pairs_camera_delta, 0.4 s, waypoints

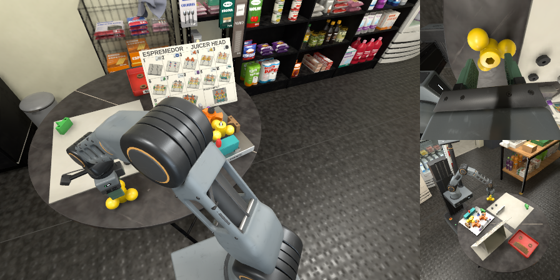R -305 150 653, 0 66 75, -48 -66 58, 53. Base. Head -20 49. Camera 665, 0 -66 -75

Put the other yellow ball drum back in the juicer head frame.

position x=+1 y=+11 z=+14 rotation rx=+0.1 ry=-0.1 rz=+0.1 grip=+8
